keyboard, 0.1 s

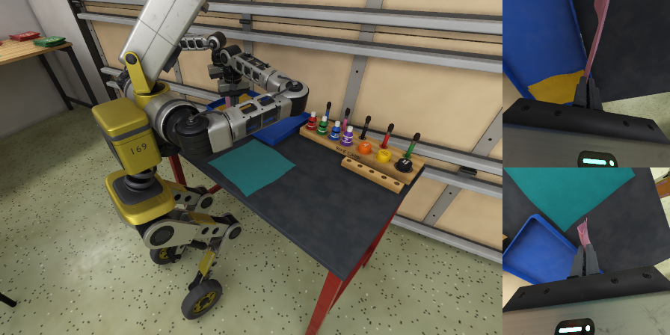R -78 480 898, -1 100 5, -96 0 -28, 2. L -131 480 1072, 7 100 0, -96 7 -28, 2. Base. Camera 648, -2 66 75, 100 3 0

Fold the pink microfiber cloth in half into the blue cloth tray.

R> d10 w6 i1 e3 j1 z2 L> d20 r1 w7 i1 e3 l1 z2
